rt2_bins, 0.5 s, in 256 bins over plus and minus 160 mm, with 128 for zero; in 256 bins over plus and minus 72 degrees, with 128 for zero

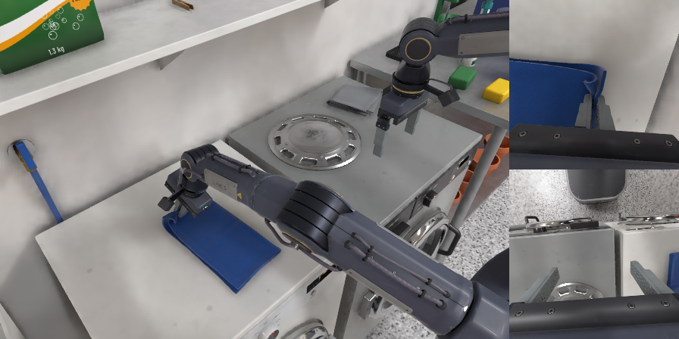R 442 -53 236, 0 0 -100, 0 100 0, 110. L 766 338 35, 42 13 -90, 89 11 44, 7. Camera 119 621 757, 58 -48 -66, -66 -75 -3

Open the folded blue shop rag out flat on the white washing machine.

0 128 128 128 128 128 128 0 130 128 129 128 128 128 190
